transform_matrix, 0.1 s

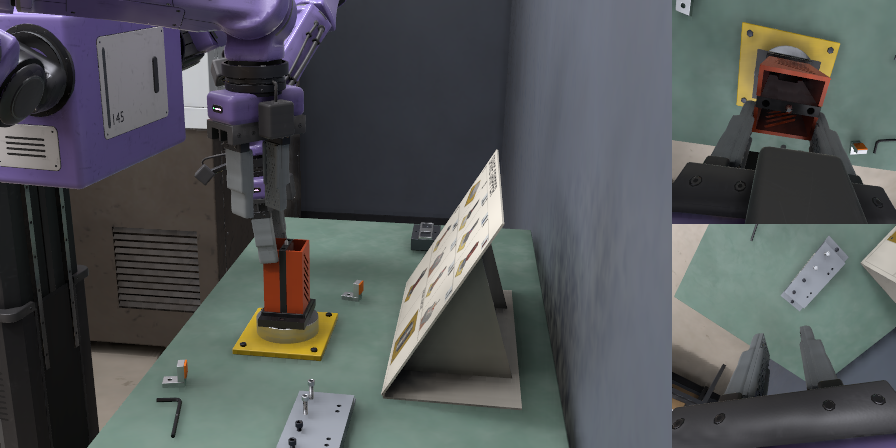R 461 -331 332, 0 0 -100, 54 84 0, 34. L 347 6 150, 13 1 -99, 12 -99 0, 57. Base. Camera 788 -1147 593, -27 91 -31, 96 28 0
right matrix: -0.839 0.545 0.001 0.461 0.545 0.839 0.002 -0.331 0.000 0.002 -1.000 0.332; gripper: 0.034
left matrix: 0.983 0.124 0.133 0.347 0.124 -0.992 0.012 0.006 0.134 0.005 -0.991 0.150; gripper: 0.057
base: 0.000 0.000 0.000

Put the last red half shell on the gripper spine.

right matrix: -0.839 0.545 0.002 0.461 0.545 0.839 0.002 -0.331 -0.001 0.002 -1.000 0.332
left matrix: 0.983 0.123 0.133 0.347 0.123 -0.992 0.011 0.006 0.133 0.005 -0.991 0.149; gripper: 0.072
